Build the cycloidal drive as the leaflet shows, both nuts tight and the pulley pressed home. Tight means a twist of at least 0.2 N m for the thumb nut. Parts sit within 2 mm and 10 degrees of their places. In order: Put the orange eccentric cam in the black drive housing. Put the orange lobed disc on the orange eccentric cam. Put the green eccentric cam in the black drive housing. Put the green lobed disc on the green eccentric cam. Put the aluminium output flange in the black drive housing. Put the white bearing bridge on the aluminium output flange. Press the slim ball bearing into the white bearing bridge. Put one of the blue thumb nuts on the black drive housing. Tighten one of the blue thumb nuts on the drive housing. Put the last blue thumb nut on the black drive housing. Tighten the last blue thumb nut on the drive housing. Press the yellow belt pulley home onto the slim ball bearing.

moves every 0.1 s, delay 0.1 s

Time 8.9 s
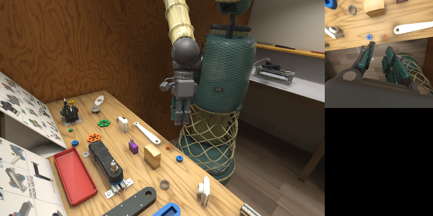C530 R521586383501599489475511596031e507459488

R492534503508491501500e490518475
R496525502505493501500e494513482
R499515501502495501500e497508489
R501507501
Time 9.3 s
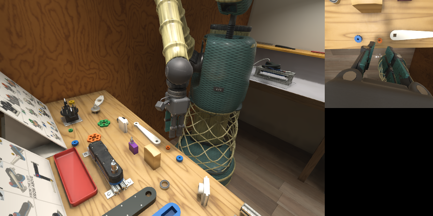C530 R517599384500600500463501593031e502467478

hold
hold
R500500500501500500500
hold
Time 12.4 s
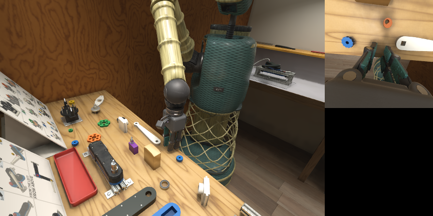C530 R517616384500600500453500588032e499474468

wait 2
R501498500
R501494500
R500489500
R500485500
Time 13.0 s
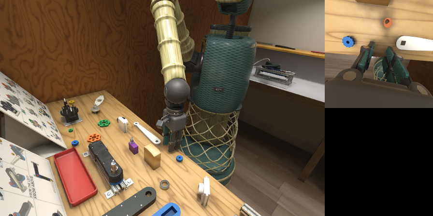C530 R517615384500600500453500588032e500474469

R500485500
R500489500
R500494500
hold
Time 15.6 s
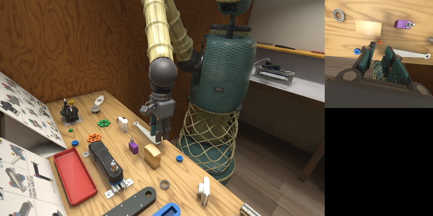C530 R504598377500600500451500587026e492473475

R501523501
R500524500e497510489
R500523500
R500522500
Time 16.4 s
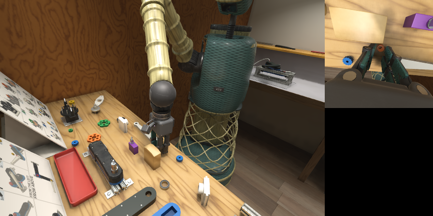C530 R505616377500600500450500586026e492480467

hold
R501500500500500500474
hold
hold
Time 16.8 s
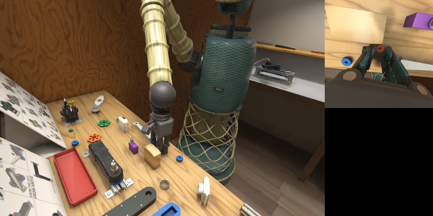C530 R505616377500600500450500586026e492480466

hold
hold
hold
R500494500
R500487500499500500500
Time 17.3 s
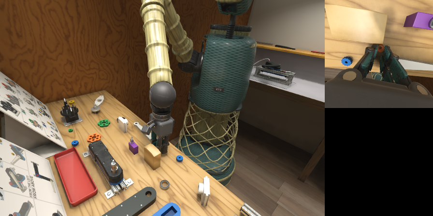C530 R505616377500600500450500586017e492480466

R501478501496500501500e499488516
R502471502492500501500e501481525
R502464501488500502500e508474532
R501462501485499504500e514471534
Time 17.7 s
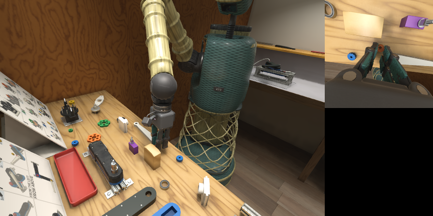C530 R505608377499600494450505586017e492475473

R500460499484500505500
R499460498485500505500
R499468497487500505500
R499478497489500504500
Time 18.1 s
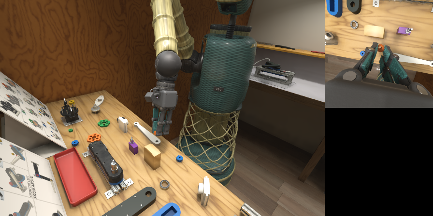C530 R505591377493596471449521583017e500462487

R499486498493500503500
R499489499496500502500
R500494500
R501498500
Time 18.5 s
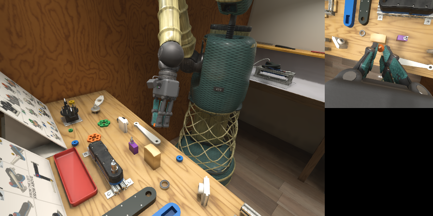C530 R504584376489591460448528580017e508456493

hold
hold
hold
B505500505
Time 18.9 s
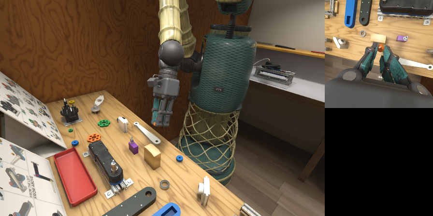C530 R505583376489591460448529580017e508456493

B513500514
B522500523
R501502497 B532501531
B540501539
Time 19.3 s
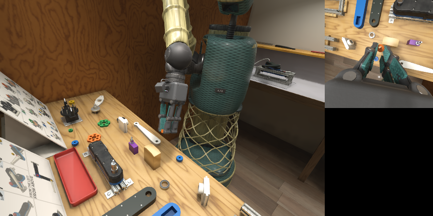C530 R513583363491591459443529577017e509456483

R501501498 B548502547
B555502556
R502501498500500500500 B560503562
B564504569
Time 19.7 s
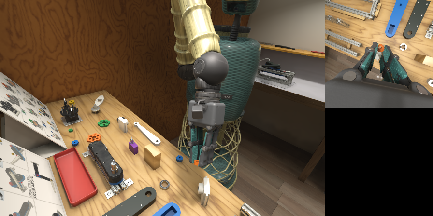C530 R536583329497591459432529567017e514456450

B567504572
B569504572
B570504573
B568504573
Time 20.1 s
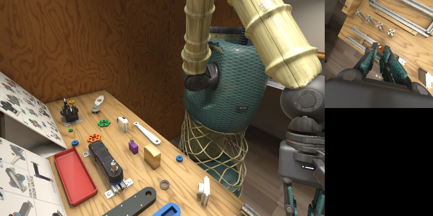C530 R577583290507591459419529551017e529456403

B565504571
B562504567
B557503561
R500499501 B550503553
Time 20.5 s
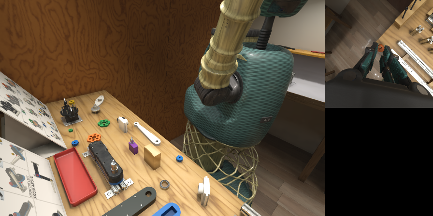C530 R624583262515591461410529533017e553456362

B542502546
R499498502 B534502536
B526501527
R498499501 B516501516
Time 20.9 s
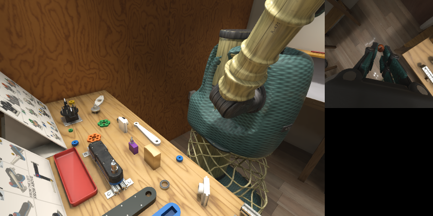C530 R655583250520591464406529521017e574456338

R497499500 B507501507
B501501500
B499501493
B499501487
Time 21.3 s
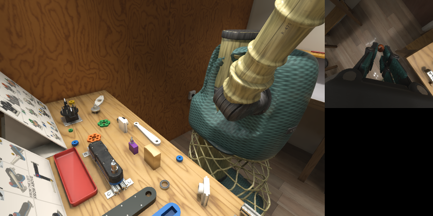C530 R657583247520591464406529520017e578456333

B500501480
B500501472
R499499500 B499501465
Re496501499 B499501459
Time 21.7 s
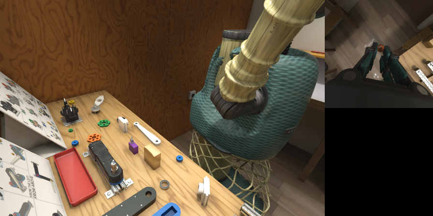C530 R644583245518591462408529526017e572456335

R499499501 B500501454
B500501448
B500501442
R499499501 B501501437
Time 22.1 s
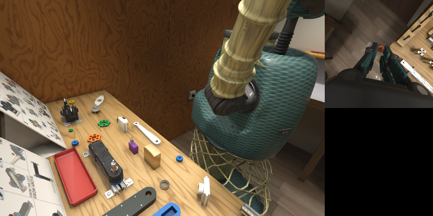C530 R615583243512591460413529540017e557456342

B501501433
R500500500500501500500 B500501428
B500501425
R500499501 B501501423
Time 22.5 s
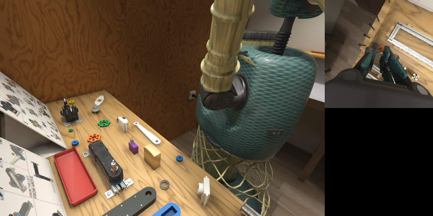C530 R575583248503591459423529557017e540456356

B501501420
B501501417
B501501416
B501501415
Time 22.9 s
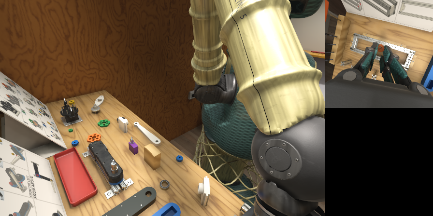C530 R531583263493591459440529574017e523456377

B501501415
B501501415
B501501415
B501501416
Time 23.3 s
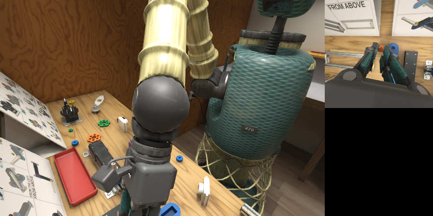C530 R489583291483591462460529587017e511456403

B501501418
B501502421
B502502423
B502502426
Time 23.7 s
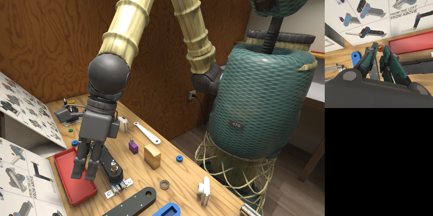C530 R458583326474591467483529594017e506456430

B501502429
B501502434
B501502439
B501502443
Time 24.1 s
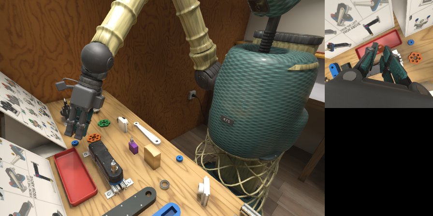C530 R438583361468591473503529596017e507456453

R501500499 B502502448
B502502454
B501502459
R500499499 B500502465
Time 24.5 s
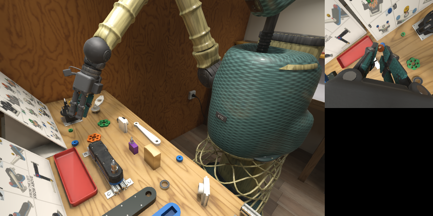C530 R429583388464591478517529594017e511456470

B500502472
B501502479
R501501498 B501502485
B500502491
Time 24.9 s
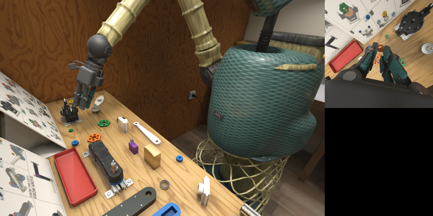C530 R426583403463591481524529593017e514456479

R501499499500499500500
hold
hold
hold
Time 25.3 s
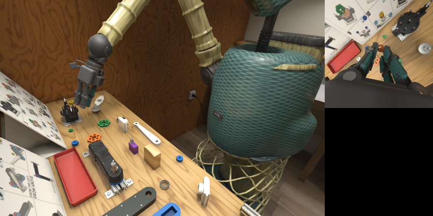C530 R425583405463591481525529593017e515456481

hold
hold
hold
R499500501501498500500 B500500500
R497499502502496500500
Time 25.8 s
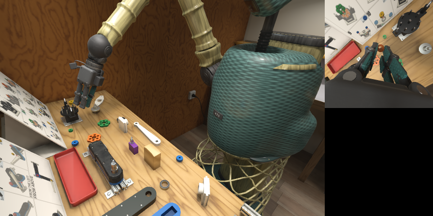C530 R425583404463591481524529593017e515456481

R494500504504492501500
R491500506506489501500
R489499508507486501500
R488499509507484501500
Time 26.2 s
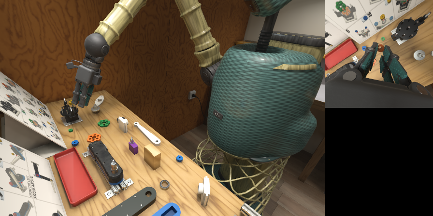C530 R422583407464592483511522597017e511458485

R488499510507484502500
R488499509507484503500e486511520
R488500509507483503500
R488502511507483503500
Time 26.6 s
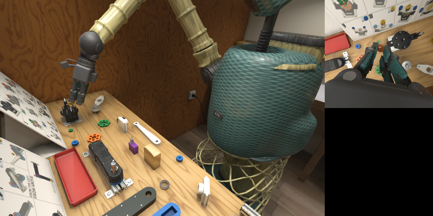C530 R417583411466592484486512598017e505463494

R489502510507484503500
R489501510507484504500
R489502510507483503500
R489503511507483503500e488514519
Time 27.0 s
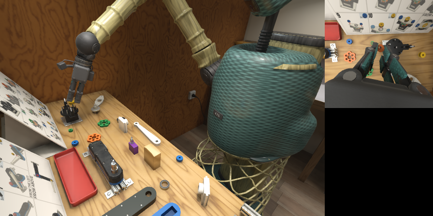C530 R412583415465592485461501592017e500468501

R489503511507484501500
R490503509507484499500
R491503509508484497500
R491503509508485496500
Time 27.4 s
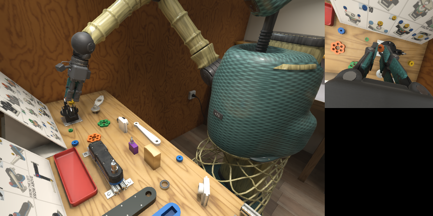C530 R407585420469594486439492579017e494475509

R491503510508485495500
R491503509508485494500
R491504509507485493500
R491504508507484493500e483521505
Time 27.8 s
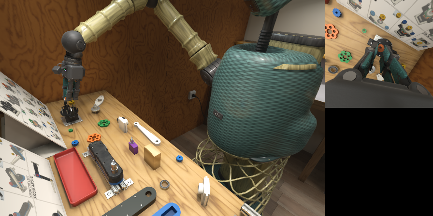C530 R403586424479597491422489562017e488482513

R491504509506484493500
R491504509506484493500
R491503509505484493500
R492504508504485493500
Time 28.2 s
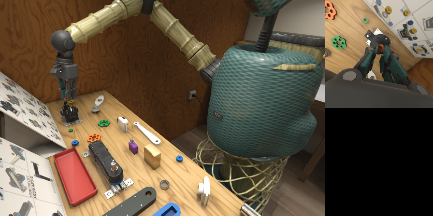C530 R399588428491600496409493540017e481490515

R493504508503487495500
R494504506503489496500
R497503503502492497500
R498501501501496499500
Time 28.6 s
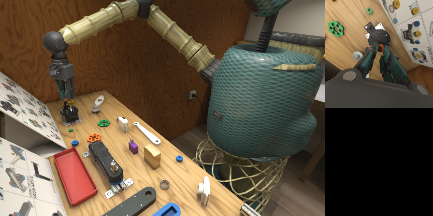C530 R396590431499600500402499522017e476496514

R500501501500498500500
R500501500500499500500
R500501499500499500500
hold
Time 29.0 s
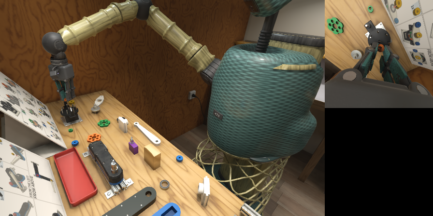C530 R396590432500600500402500519017e476497514

R501499500
hold
hold
hold
R501504499
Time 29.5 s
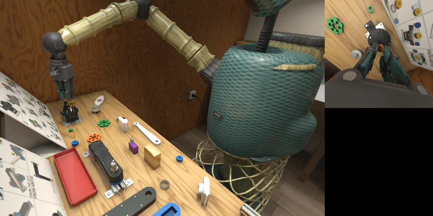C530 R396590432500600500402500518017e476497514

R501509499e496505501
R501515499
R501517500
R501514500
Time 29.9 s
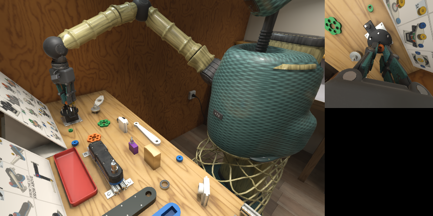C530 R396595431500600500402500518017e474498514

R501508499
R501505499
R500503500
R500502500
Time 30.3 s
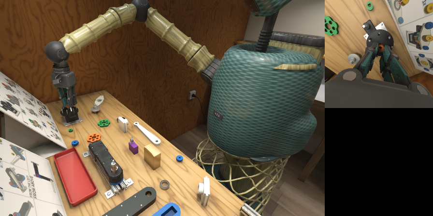C530 R396599431500600500402500519017e473500513

hold
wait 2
R500501500
R500503500
R501505500
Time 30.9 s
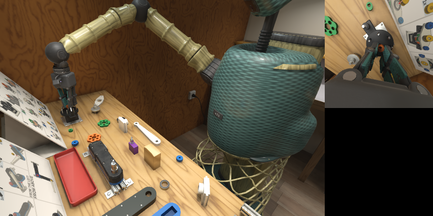C530 R396599431500600499402500518017e473500514

R501506500
R500506500
R500506500501499499500
R501507500
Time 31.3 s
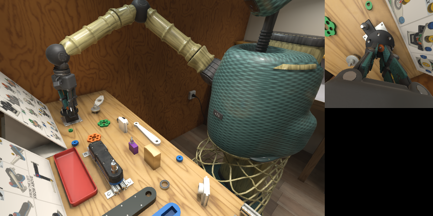C530 R396601431500600500402500519017e473500513

R501507500
R501506500
hold
hold
